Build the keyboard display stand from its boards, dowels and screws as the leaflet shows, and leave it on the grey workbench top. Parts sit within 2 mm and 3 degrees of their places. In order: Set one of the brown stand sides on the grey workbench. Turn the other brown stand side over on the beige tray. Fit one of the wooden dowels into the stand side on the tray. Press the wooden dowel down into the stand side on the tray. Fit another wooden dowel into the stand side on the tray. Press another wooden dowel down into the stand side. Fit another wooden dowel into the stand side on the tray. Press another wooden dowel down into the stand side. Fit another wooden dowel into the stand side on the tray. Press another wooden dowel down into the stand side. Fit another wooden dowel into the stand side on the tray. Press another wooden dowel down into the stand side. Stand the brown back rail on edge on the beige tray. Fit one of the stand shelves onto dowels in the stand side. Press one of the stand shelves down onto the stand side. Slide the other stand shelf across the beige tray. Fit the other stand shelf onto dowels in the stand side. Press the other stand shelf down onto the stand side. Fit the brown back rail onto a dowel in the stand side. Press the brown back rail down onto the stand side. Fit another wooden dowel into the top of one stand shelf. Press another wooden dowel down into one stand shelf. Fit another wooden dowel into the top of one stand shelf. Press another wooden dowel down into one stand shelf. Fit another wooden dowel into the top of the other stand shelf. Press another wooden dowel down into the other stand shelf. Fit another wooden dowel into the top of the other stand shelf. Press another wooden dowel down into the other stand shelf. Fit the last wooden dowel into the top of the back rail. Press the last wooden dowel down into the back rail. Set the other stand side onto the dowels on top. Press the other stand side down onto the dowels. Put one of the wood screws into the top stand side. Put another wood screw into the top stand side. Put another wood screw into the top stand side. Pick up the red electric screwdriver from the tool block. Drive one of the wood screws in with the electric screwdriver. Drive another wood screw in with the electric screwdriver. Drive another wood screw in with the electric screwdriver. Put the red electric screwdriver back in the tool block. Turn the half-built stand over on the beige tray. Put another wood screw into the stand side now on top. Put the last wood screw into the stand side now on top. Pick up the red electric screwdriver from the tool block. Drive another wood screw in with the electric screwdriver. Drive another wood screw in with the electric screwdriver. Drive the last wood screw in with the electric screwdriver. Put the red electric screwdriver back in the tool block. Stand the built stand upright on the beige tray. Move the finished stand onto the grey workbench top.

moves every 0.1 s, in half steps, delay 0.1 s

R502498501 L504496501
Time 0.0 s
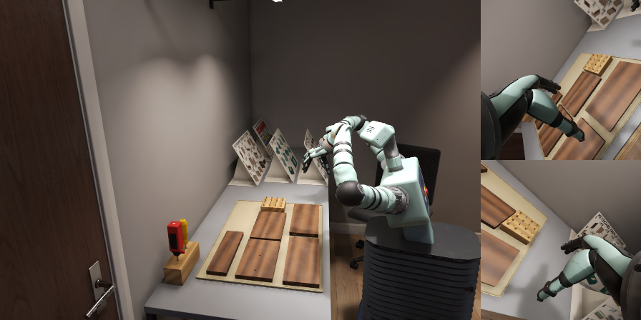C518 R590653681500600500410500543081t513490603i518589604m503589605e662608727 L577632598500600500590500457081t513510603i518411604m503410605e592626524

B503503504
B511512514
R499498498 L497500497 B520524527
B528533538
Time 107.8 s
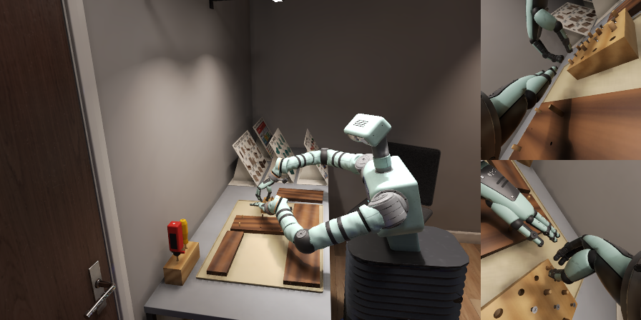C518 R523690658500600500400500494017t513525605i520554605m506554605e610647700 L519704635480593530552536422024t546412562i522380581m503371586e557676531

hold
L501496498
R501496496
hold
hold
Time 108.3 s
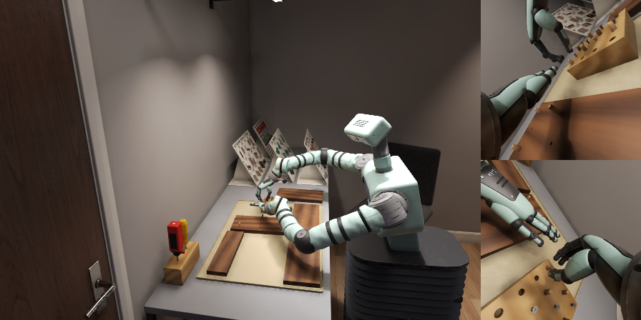C518 R523690658500600500400500494017t513525605i520554605m506554605e610647700 L519704635480593531552536422024t546412562i522380581m503371586e557676531

hold
Le494486500
R501496498 Le482466497
Le478454498
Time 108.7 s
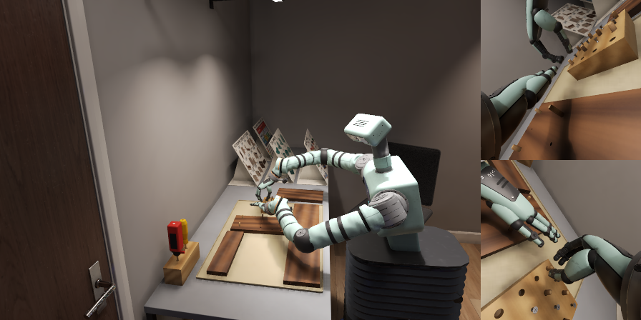C518 R523690658499600500400500494017t513525605i520554605m506554605e610647700 L519704635480593531551537422024t546412562i522380581m503371586e555673530

Le479450500
hold
Le493486502
hold
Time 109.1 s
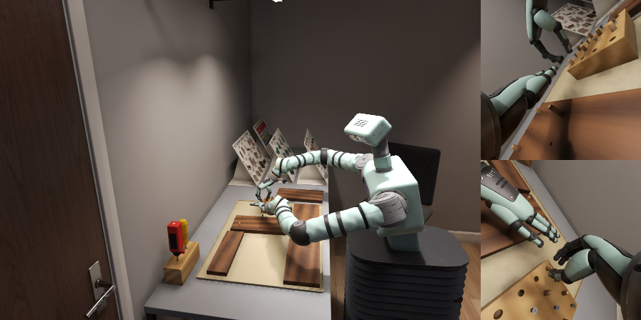C518 R523690658500600500400500494017t513525605i520554605m506554605e610647700 L519704635480593531552537423024t546412562i522380581m503371586e553666530

hold
hold
L503518497
L503538497
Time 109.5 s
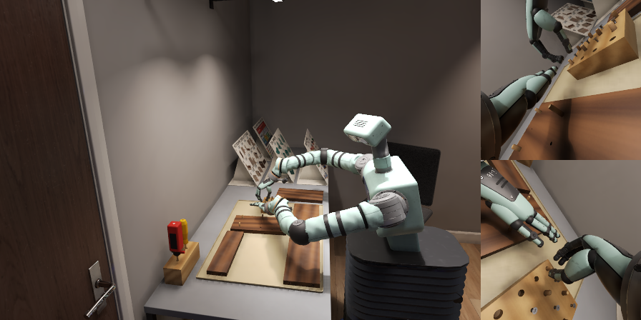C518 R523690658500600500400500494017t513525605i520554605m506554605e610647700 L519704635480593531552537422024t546412562i522380581m503371586e552666530

L503540497
L503532497498500499500
L502526499
R503498497 L501522498
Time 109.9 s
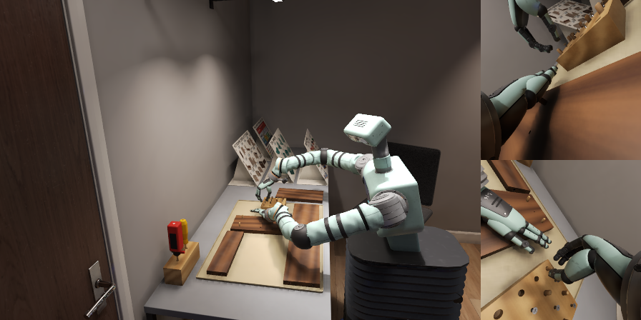C518 R523690658500600500400500494017t513525605i520554605m506554605e610647700 L519713635481593530552536422024t546412562i522380581m503371586e554670531

R501510496 L501522498
R501520496 L502522499
R500522500 L502524499
R498516499 L500526500
